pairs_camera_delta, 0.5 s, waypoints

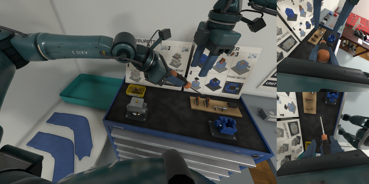R 196 -78 377, -6 72 69, 11 69 -71, 48. L 135 -43 399, 82 35 44, 9 70 -71, 29. Base. Head 15 44. Camera 473, 0 -72 -70

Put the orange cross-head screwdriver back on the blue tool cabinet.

R: position x=-27 y=+21 z=+13 rotation rx=+0.4 ry=+0.6 rz=+1.2 | L: position x=+0 y=+0 z=+0 rotation rx=+0.0 ry=+0.1 rz=-0.1 grip=-29 | base forward=+0 left=+0 turn_left=+0.0
